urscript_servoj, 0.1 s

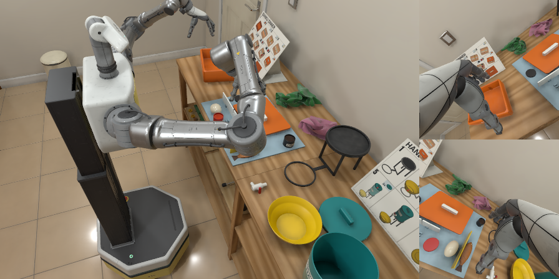R joints 89 55 -53 112 -109 98 -107, 555 -90 1180, 0 0 -100, 100 0 0, 104, tips 9 -10 133, 25 112 135, 7 113 135, -11 113 131. L joints 23 79 13 130 78 -97 43, 512 441 1186, 0 0 -100, -100 0 0, 104, tips 9 10 133, 25 -112 135, 7 -113 135, -11 -113 131. Torso joints 734. Base. Camera 144 -972 1919, 20 66 -72, 96 -28 0
servoj([1.5600, 0.9531, -0.9316, 1.9603, -1.8948, 1.7043, -1.8737]) # right
rq_move(0) # right
set_thumb([0.009, -0.010, 0.133]) # right
set_index([0.025, 0.112, 0.135]) # right
set_middle([0.007, 0.113, 0.135]) # right
set_ring([-0.011, 0.113, 0.131]) # right
servoj([0.3956, 1.3769, 0.2301, 2.2716, 1.3607, -1.6908, 0.7462]) # left
rq_move(0) # left
set_thumb([0.009, 0.010, 0.133]) # left
set_index([0.025, -0.112, 0.135]) # left
set_middle([0.007, -0.113, 0.135]) # left
set_ring([-0.011, -0.113, 0.131]) # left
set_torso([0.734])
set_base([0.000, 0.000, 0.0000])

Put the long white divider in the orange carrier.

servoj([0.3965, 1.3774, 0.2299, 2.2715, 1.3612, -1.6910, 0.7464]) # left
set_index([0.024, -0.112, 0.135]) # left
set_middle([0.006, -0.106, 0.136]) # left
set_ring([-0.011, -0.110, 0.132]) # left
